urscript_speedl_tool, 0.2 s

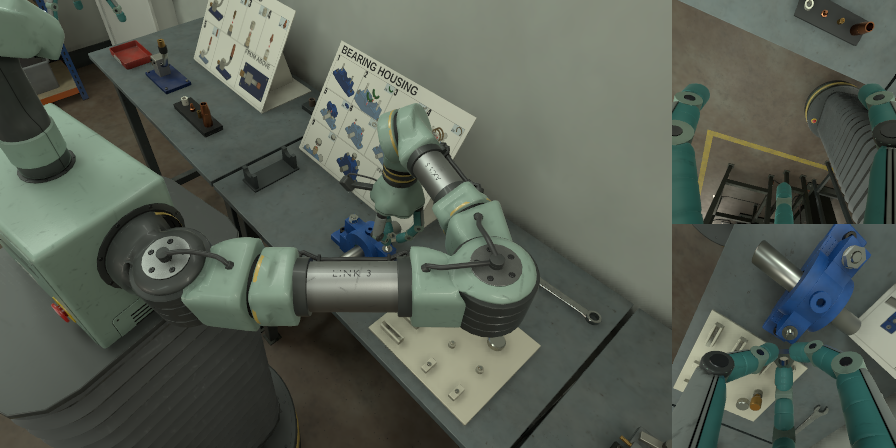R 109 659 559, 0 100 -1, 69 0 72, 13, tips 0 -14 146, 13 7 146, -13 8 146. L -584 468 1065, 0 100 0, 100 0 4, 142, tips 0 82 147, 71 -41 147, -71 -41 147. Base. Camera 792, 0 75 67, 100 0 0

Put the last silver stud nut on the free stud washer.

speedl(in_tool([0.029, 0.007, 0.054, 0.00, -0.01, -0.67]), a=5) # right
rq_move(255) # right
set_thumb([0.000, 0.000, 0.000]) # right
set_index([0.000, 0.000, 0.000]) # right
set_middle([0.000, 0.000, 0.000]) # right
speedl(in_tool([0.001, -0.001, 0.001, 0.00, 0.00, 0.00]), a=5) # left
rq_move(0) # left
set_thumb([0.000, 0.000, 0.000]) # left
set_index([0.000, 0.000, 0.000]) # left
set_middle([0.000, 0.000, 0.000]) # left
set_base([0.000, 0.000, 0.00])
